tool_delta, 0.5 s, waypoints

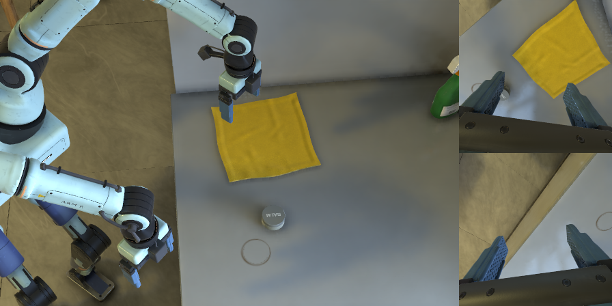R -171 1273 593, 2 100 0, 61 -1 79, 90. L 17 1250 988, 1 100 0, 62 -1 78, 90. Camera 2090, -1 83 56, 100 1 0

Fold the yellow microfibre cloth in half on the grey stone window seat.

R551635507480467451495 L457517513490480455495
